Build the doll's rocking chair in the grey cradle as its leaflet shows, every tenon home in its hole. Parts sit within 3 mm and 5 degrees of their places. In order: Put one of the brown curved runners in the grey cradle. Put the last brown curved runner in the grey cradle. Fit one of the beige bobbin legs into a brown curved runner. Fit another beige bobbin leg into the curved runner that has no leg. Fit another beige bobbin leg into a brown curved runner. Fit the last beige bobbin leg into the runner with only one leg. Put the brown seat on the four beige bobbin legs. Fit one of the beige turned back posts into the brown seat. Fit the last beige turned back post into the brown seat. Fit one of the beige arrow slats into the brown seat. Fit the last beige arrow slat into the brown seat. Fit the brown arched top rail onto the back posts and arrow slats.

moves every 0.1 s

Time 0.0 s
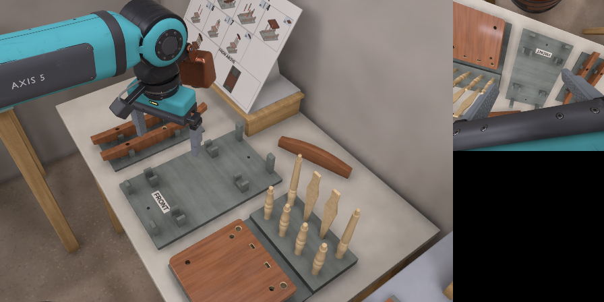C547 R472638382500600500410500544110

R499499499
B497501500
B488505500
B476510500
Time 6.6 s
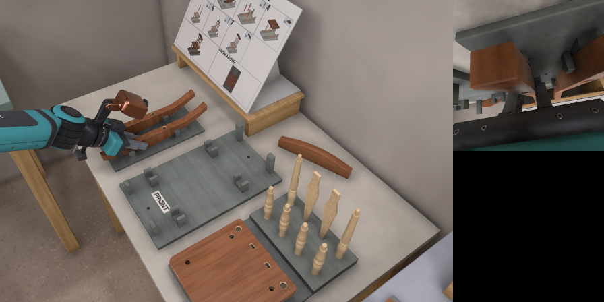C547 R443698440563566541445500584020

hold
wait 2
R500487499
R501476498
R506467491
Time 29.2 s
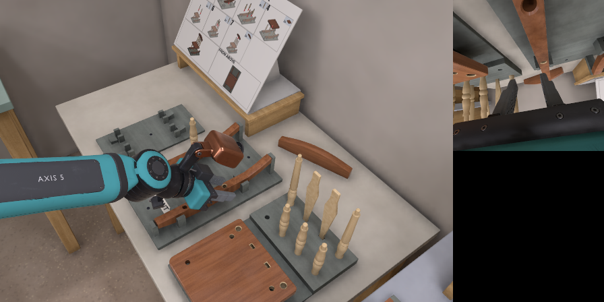C547 R502684387568565534455500589040

R545502450500509500500
R545502452499509499500
R546502458499508499500
R546504468500507499500
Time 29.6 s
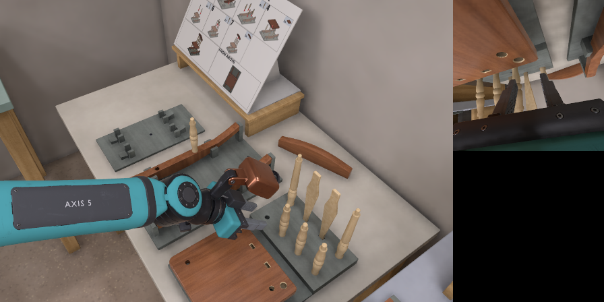C547 R519686370572565527465500594040

R544505484500504500500
R539505499
R532505507
R525503508
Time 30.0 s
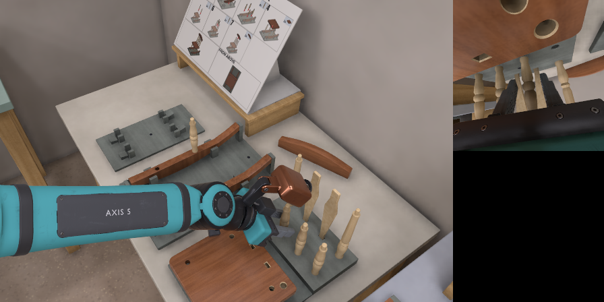C547 R534689369572565525467500594040

R514500505
hold
hold
hold
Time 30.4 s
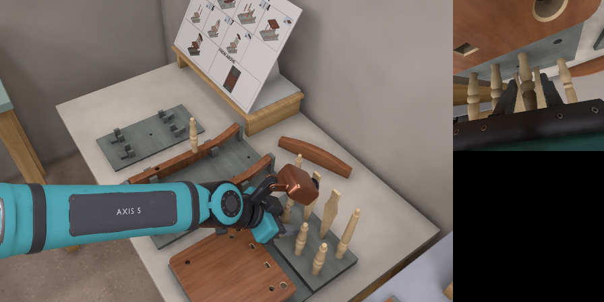C547 R536689370572565525467500594040

hold
R499498500500501500460
hold
hold
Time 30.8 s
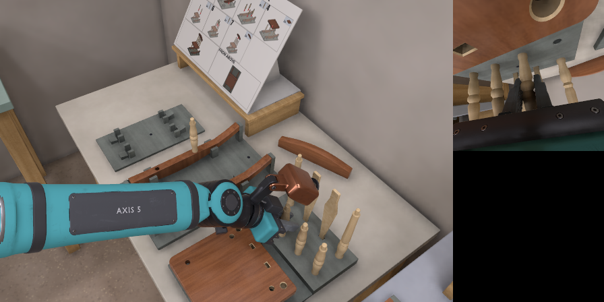C547 R536689370572565524468500595019

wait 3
R499490500
R499481500
R497470501500499499500
R493465504
